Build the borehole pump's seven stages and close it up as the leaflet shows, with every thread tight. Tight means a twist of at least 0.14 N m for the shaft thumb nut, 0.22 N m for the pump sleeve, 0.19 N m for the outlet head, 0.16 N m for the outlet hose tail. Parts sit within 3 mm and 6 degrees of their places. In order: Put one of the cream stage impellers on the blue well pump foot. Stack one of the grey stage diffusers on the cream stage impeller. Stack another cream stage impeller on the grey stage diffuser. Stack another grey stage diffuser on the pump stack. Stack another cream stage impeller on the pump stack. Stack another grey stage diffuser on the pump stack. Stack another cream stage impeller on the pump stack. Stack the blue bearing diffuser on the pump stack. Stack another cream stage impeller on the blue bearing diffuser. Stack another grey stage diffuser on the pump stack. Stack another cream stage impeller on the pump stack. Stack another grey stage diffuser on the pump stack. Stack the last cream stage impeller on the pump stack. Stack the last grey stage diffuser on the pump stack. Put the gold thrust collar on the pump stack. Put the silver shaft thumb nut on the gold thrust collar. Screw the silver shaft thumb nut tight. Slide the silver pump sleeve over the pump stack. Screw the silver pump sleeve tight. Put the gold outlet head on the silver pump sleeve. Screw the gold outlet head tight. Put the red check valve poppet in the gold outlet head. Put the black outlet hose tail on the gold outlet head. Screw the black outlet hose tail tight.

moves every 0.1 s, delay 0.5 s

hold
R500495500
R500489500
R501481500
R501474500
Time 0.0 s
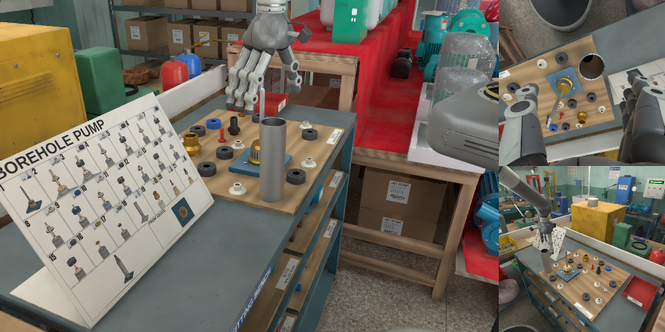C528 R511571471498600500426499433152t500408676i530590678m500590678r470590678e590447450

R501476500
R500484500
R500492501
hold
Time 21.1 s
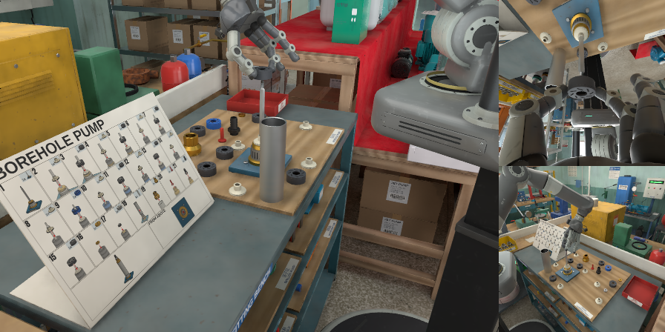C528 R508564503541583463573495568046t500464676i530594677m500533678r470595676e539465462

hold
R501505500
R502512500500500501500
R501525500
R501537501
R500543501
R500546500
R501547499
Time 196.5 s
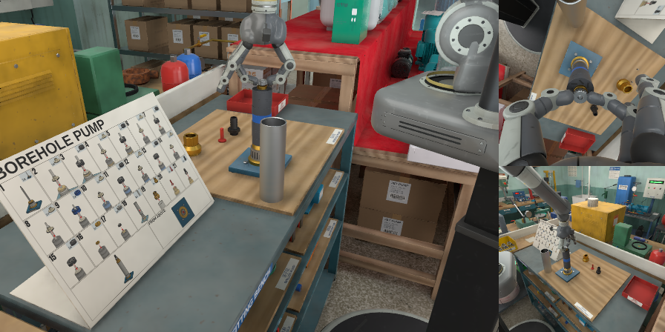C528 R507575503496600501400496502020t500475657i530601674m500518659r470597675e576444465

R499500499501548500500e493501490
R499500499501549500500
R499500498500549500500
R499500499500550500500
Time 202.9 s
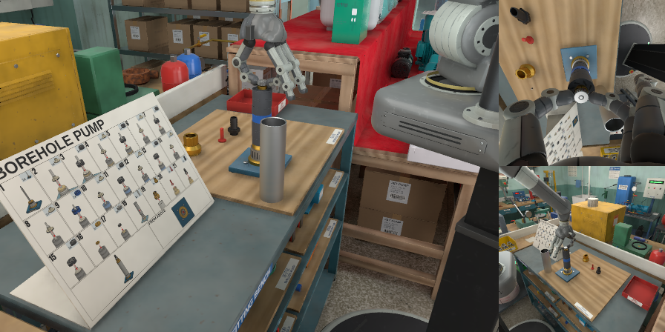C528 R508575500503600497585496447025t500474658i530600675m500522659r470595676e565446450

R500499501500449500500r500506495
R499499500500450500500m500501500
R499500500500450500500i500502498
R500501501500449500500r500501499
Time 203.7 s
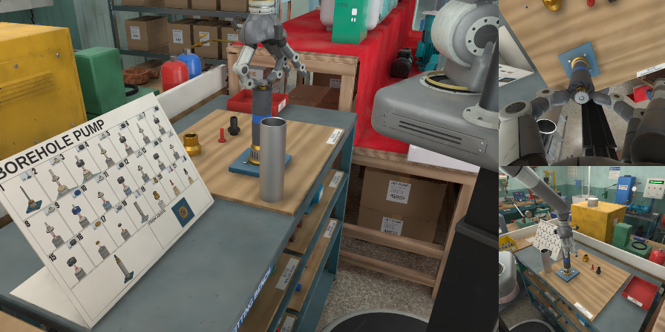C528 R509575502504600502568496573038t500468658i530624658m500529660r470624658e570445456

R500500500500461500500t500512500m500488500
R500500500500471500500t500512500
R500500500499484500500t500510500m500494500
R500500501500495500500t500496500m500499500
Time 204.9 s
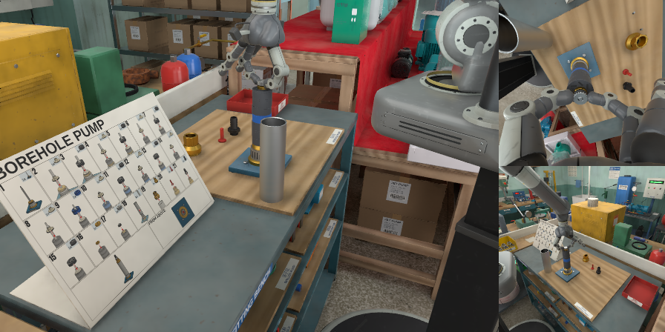C528 R508575503498600504436496577020t500475657i530622659m500518659r470622659e574444462

R501500500500541500500i500492505r500492505
R501500499500541500500i500492505r500492505
R501499499500537500500e495501492
R501500499500533500500
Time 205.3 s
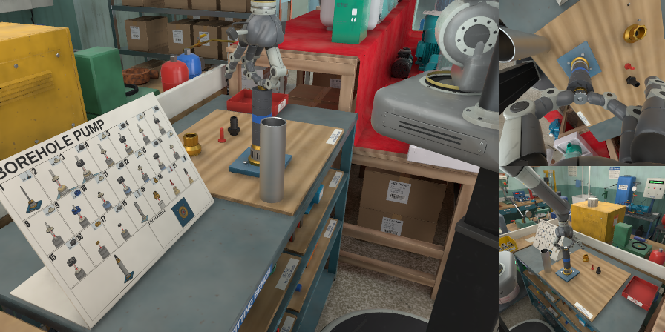C528 R508575503499600504450496587019t500476657i530612667m500518659r470612667e574444462

R501500499500530500500
R501499499500527500500
R501499499500526500500
R500500498500526500500
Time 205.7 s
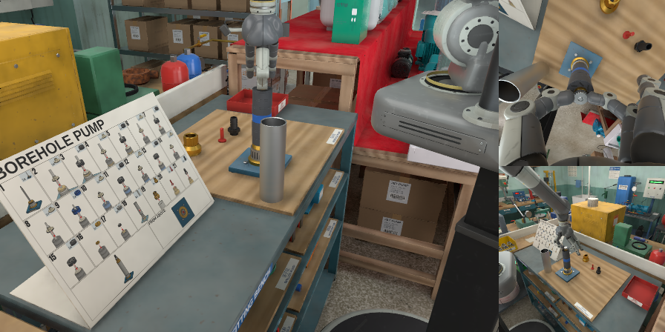C528 R509575503501600504510496599019t500476657i530602673m500518659r470602673e572444459

R500500498500526501500
R500499498500527501500
R501499498500527500500
R500500498500526500500
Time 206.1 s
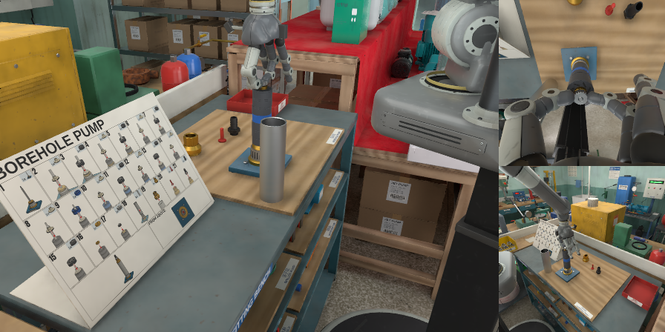C528 R509575502503600503555496584019t500476657i530599675m500518660r470599675e570445457

R500500499500526500500
R500499498500527500500
R500500498500527500500
R500500497500527500500
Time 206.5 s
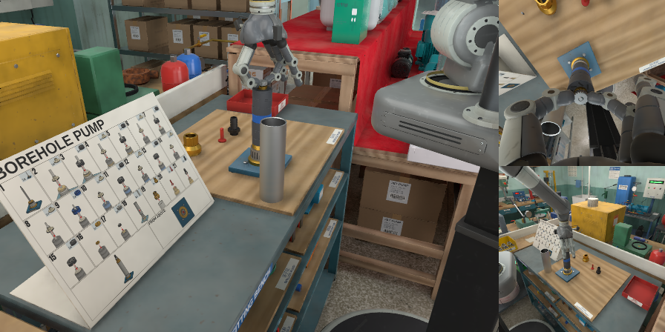C528 R509575502503600501581497559019t500476657i530599675m500518660r470599675e569445455

R500500496500527500500
R499500497500527500500
R499500497500527500500
R499500496500525500500
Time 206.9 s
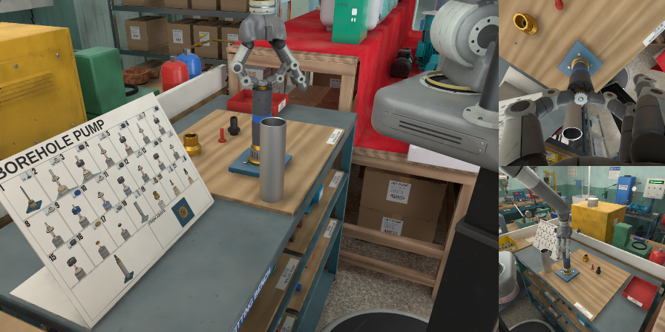C528 R509575502504600500597496522019t500476658i530599675m500518660r470599675e568445454

R499500498500515500500
R499500499500505500500
hold
hold
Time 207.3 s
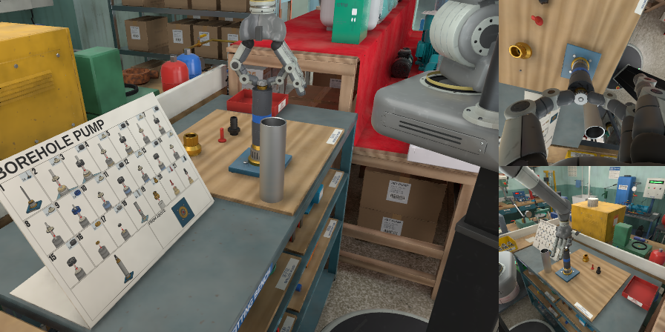C528 R509575502503600498597496475019t500476657i530599675m500518660r470599675e566446452

hold
R499500499500505500500
R499499499500509500500t500510495m500483491
Rt500503499m500493498
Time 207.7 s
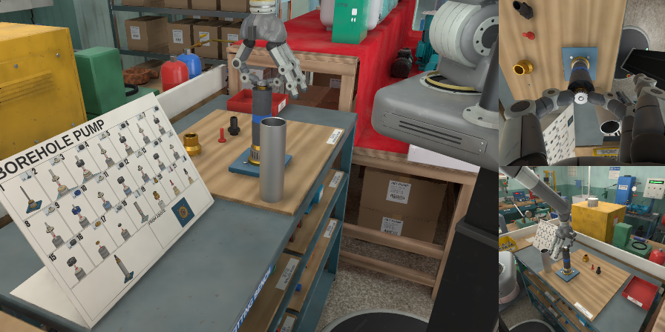C528 R509575501503600497588496453019t500476657i530599675m500519660r470599675e565446451

Rt500499500m500499500
R499500499t500498500m500501500
R499500500501498500500t500497499m500502499
R500500500500486500500t500496500m500503499
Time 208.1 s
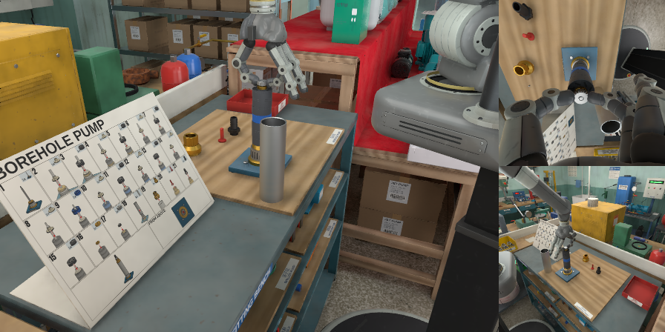C528 R509575501503600497587496450019t500476657i530599675m500519660r470599675e565446450

R500500500500471500500t500492500i500512492m500510499r500512492
R500500501500458500500t500496500i500519488r500519488
R500500501500450500500i500519487m500505500r500519487
R500500501500447500500i500513490r500513490
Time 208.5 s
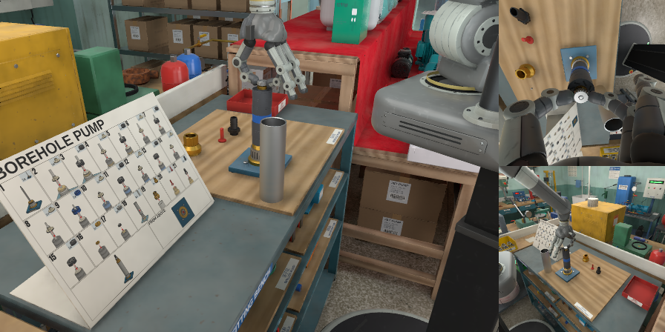C528 R508575501503600497584496446023t500474658i530599675m500520661r470599675e565446450

R501500501500446500500
R500500501500447500500i500505496r500505496
R500499500500449500500
R499499500499449500500i500505496r500505496
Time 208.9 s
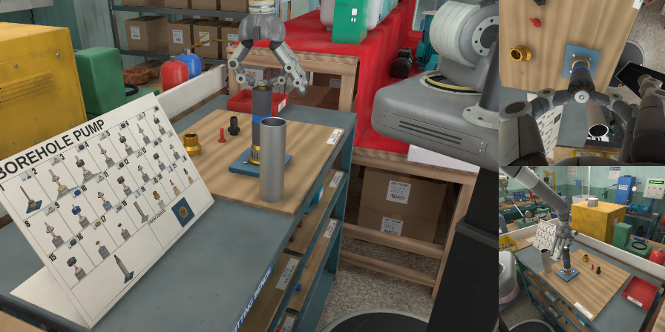C528 R508575501504600498597496475035t500469658i530605671m500527660r470605671e566446452

R499500501499449500500i500503497
R499500501500453500500t500508500m500493500
R500500500500461500500t500512500m500488500
R500500500500474500500m500488500r500502498
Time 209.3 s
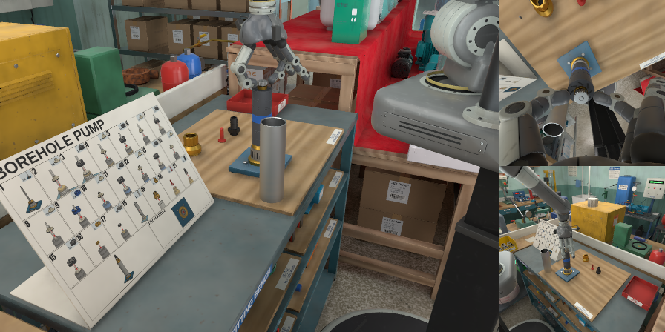C528 R509575502504600502578496563038t500468657i530620662m500530660r470620661e569445456

R500500500500488500500t500501501m500495500
Rt500498499m500497498r500502498
Rt500503496i500500499m500489493r500499501
Rt500510494i500497503m500481489r500496504
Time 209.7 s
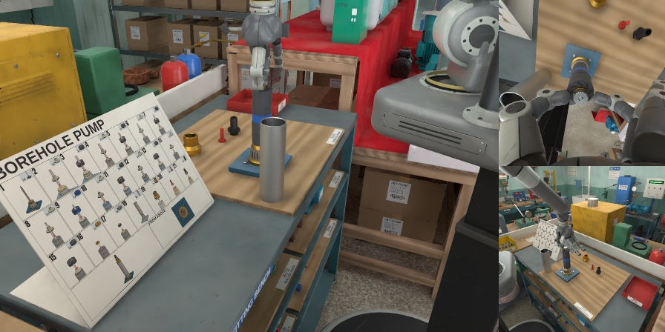C528 R509575502502600503520496598038t500469657i530622659m500529660r470623659e572444459

R500500500500506500500t500512493i500494505m500480488r500492506
R501499500500518501500t500514494i500493505m500479489r500491507
R501499500500529501500i500493505m500479489r500492506
R501499500500535500500i500495504r500492505
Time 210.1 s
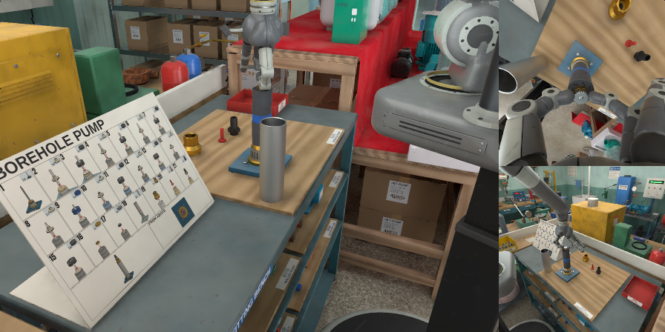C528 R509575502501600504487496599023t500475659i530621660m500521661r470622659e573444460

R501499500500535499500i500494504r500494504
R503499499500531500500r500495503
R504500498500529500500r500494503
R504500497500528500500
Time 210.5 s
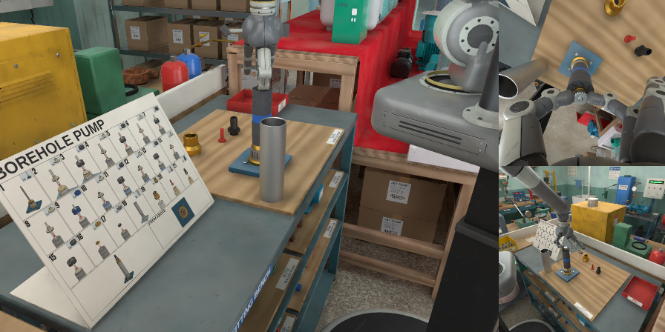C528 R509575503501600504500496600019t500476657i530615666m500518659r470615665e572444460

R503500497500527500500i500498501r500496502e497501493
R504500496500527500500r500495502
R504500495500527500500i500498501r500495502
R504500494499527500500i500497501r500496502
